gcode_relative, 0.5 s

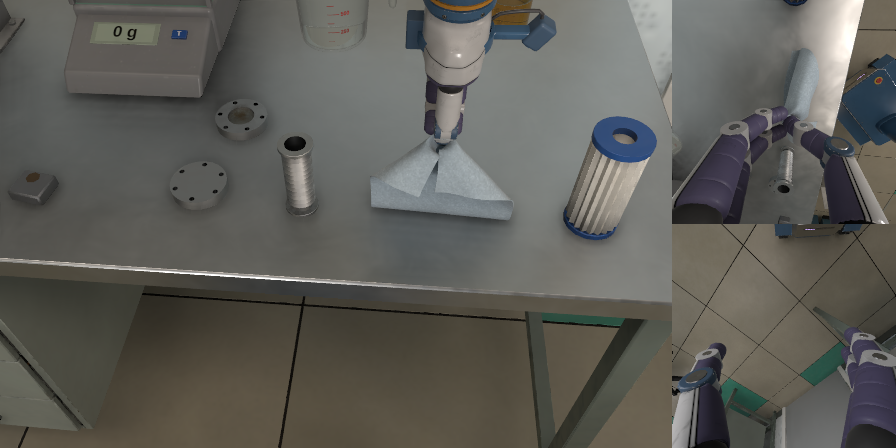R 659 -225 92, 0 0 -100, 0 100 0, 126, tips 0 -75 146, 12 74 147, -12 74 147. L 630 288 134, 8 7 -99, -72 -69 -10, 0, tips 0 8 146, 12 -4 148, -12 -4 147. Camera 252 -32 565, 38 52 -77, 78 -63 -4

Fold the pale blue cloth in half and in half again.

T2 G91 G1 X-32.3 Y-30.8 Z-28.7 A8.6 B-8.3 C-0.7 S0.1
